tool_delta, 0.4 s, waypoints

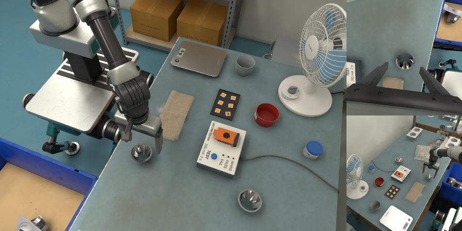R -107 808 433, 0 100 1, -93 -1 37, 107. Camera 890, -1 83 56, 100 1 0

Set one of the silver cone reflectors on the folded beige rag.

R514504524500500500487
